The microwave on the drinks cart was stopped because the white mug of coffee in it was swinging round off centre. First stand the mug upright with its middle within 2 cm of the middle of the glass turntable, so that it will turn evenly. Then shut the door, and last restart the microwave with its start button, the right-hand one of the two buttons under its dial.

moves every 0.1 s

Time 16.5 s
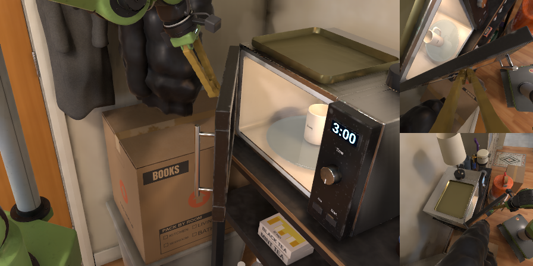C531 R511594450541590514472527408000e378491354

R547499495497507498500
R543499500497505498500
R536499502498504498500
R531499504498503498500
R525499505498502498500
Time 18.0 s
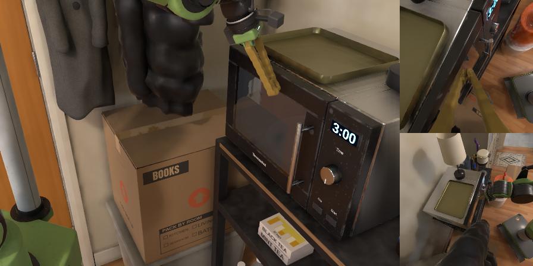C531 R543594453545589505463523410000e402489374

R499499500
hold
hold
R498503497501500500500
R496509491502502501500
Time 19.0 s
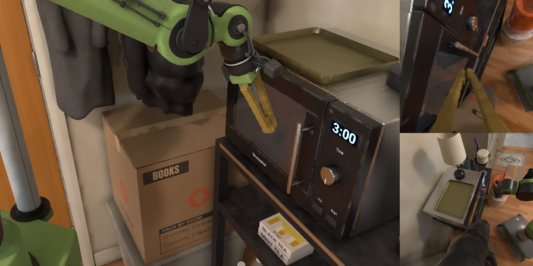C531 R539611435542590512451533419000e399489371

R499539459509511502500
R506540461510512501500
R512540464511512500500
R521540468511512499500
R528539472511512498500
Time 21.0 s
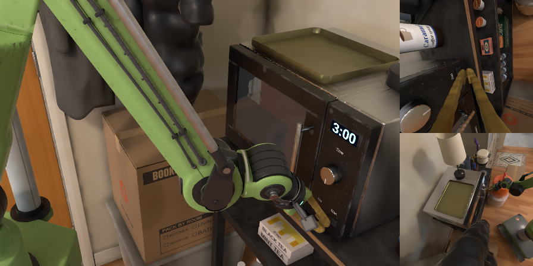C531 R567651406557576530432564465000e444498376

R505497502
R504498502
R504499503
R504498503
R504498503
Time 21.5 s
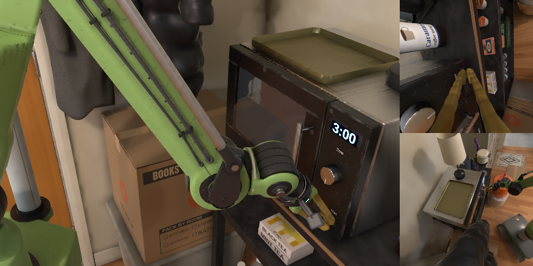C531 R570651407557577530432564465000e445499376

R504499503
R505499503
R506499504
R499499500
hold
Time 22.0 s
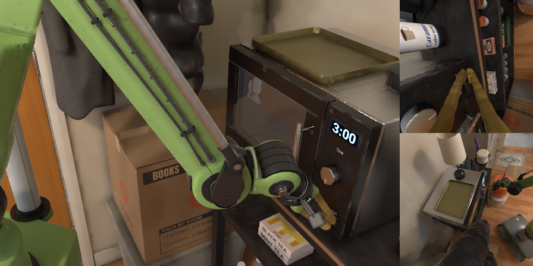C531 R571651407557577530432564465000e445499376

hold
hold
hold
hold
R492496497
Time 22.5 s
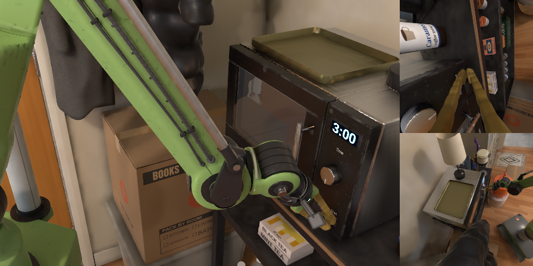C531 R571651407557576530432564465000e445499376

R484491492501501500500
R477480487501503499500
R475471484501504499540
R475465482501504499540
R477463480502504499540
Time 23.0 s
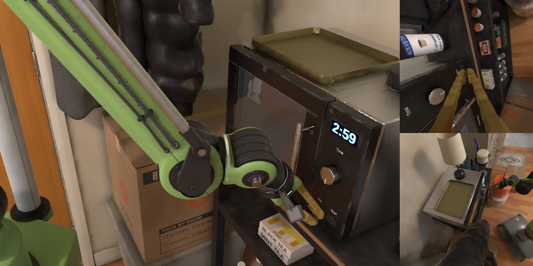C531 R559638399559575528431566470004e427493372

R481465481502504498540
R483467482501504498540
R488475486500503499540
R492484492500502499540
R497492497500501499540
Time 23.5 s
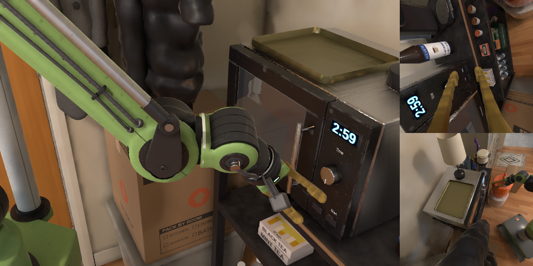C531 R553626391562574527430567475047e406489370

R498497499500500499540
R499499500500500500540
R499499501500500500535
hold
hold
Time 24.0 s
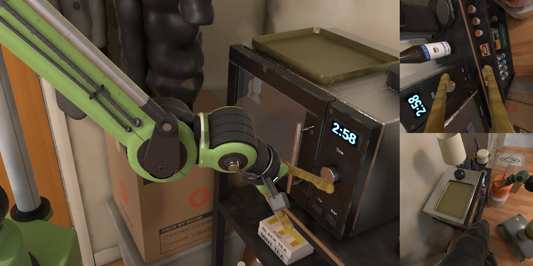C531 R553625391562574527430567475092e405489370

hold
hold
hold
hold
hold
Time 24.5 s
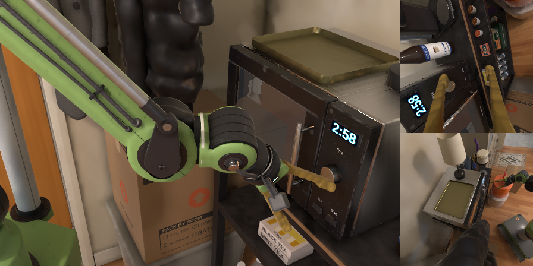C531 R553625391562574527430567475096e405489370

hold
hold
hold
hold
hold
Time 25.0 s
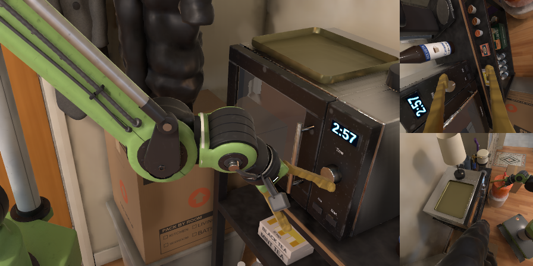C531 R553625391562574527430567475096e405489370

hold
hold
hold
hold
hold
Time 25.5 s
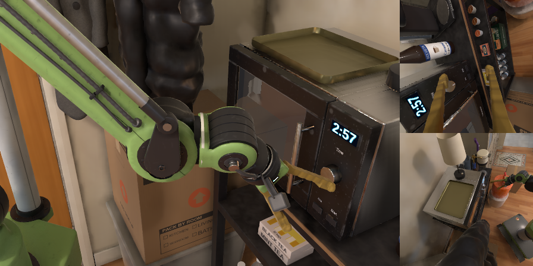C531 R553625391562574527430567475096e405489370

hold
hold
hold
hold
hold
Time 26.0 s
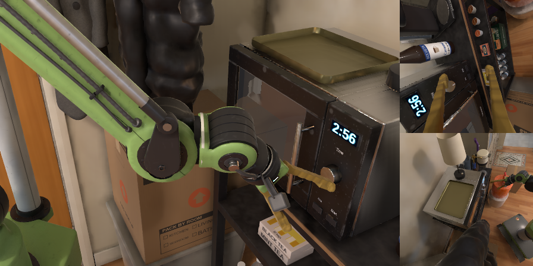C531 R553625391562574527430567475096e405489370

done
